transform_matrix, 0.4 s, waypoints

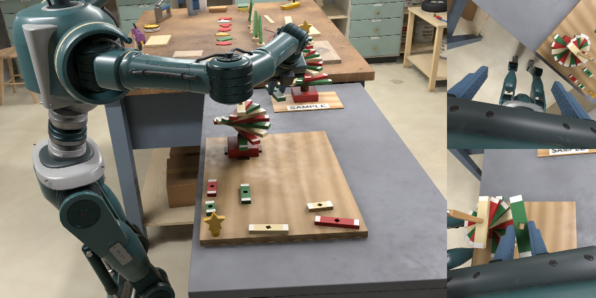R 523 -186 219, 11 56 -82, 98 -21 -1, 23. L 402 112 430, 0 0 -100, 0 -100 0, 110. Base. Camera -139 -1273 708, 36 81 -47, 90 -44 -7
right matrix: 0.182 0.977 0.112 0.523 0.800 -0.213 0.561 -0.186 0.572 -0.013 -0.820 0.219; gripper: 0.023
left matrix: 1.000 0.002 0.000 0.402 0.002 -1.000 -0.001 0.112 0.000 0.001 -1.000 0.430; gripper: 0.110
base: 0.000 0.000 0.000

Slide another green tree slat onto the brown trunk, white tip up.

right matrix: 0.054 0.998 0.025 0.465 0.817 -0.059 0.573 -0.154 0.574 -0.011 -0.819 0.288; gripper: 0.013
left matrix: 1.000 0.001 0.000 0.401 0.001 -1.000 -0.001 0.112 0.000 0.001 -1.000 0.430
